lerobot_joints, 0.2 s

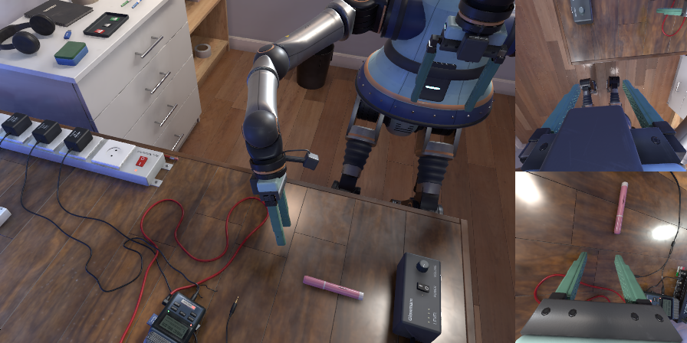R joints 76 38 -62 59 83 -78 100, 630 -268 76, 29 31 -91, 94 6 32, 52. L joints 119 -6 -78 49 -72 114 -118, 440 -40 328, 0 0 -100, 0 -100 0, 80. Torso joints 205. Camera 1040 -190 729, -63 -21 -75, -31 95 0
{"right_j1.pos": 75.8, "right_j2.pos": 38.0, "right_j3.pos": -62.3, "right_j4.pos": 58.7, "right_j5.pos": 83.2, "right_j6.pos": -78.1, "right_j7.pos": 99.8, "right_grip.pos": 65, "left_j1.pos": 118.8, "left_j2.pos": -6.5, "left_j3.pos": -78.3, "left_j4.pos": 48.9, "left_j5.pos": -72.3, "left_j6.pos": 114.1, "left_j7.pos": -117.8, "left_grip.pos": 100, "t1.pos": 204.6}

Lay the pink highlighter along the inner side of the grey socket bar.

{"right_j1.pos": 74.9, "right_j2.pos": 33.3, "right_j3.pos": -60.2, "right_j4.pos": 54.8, "right_j5.pos": 82.9, "right_j6.pos": -74.8, "right_j7.pos": 116.9, "right_grip.pos": 65, "left_j1.pos": 118.7, "left_j2.pos": -6.5, "left_j3.pos": -78.3, "left_j4.pos": 48.9, "left_j5.pos": -72.3, "left_j6.pos": 114.1, "left_j7.pos": -117.8, "left_grip.pos": 100, "t1.pos": 204.7}
